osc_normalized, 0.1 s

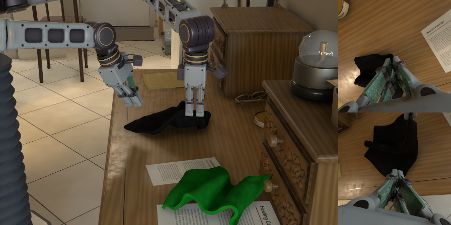R 467 359 97, 13 41 -90, 30 -89 -36, 0. L 639 435 95, -5 7 -100, 56 -82 -8, 5. Camera 1388 -531 627, -60 69 -41, 75 66 0

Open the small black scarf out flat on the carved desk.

[0.007, -0.010, -0.039, -0.038, -0.071, 0.000, 0.29, 0.000, 0.000, 0.000, 0.000, 0.000, 0.000, 0.95]
